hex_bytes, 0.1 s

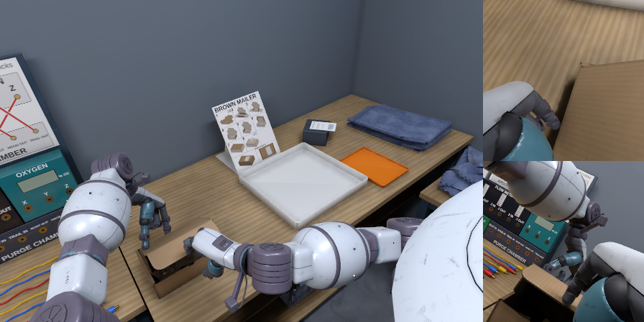R -169 660 505, -44 84 31, -61 -54 58, 30, tips 21 23 153, 21 93 155, 8 55 92. L -322 712 641, 11 81 -57, -23 -54 -81, 72, tips 21 5 153, 22 -121 155, 8 -54 93. Base. Camera 808, -5 57 82, 100 9 0

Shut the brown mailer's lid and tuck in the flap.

7F57E985C800800800BEE800800800800800800800800800800800800800800800670800800800800800800800800800800800800
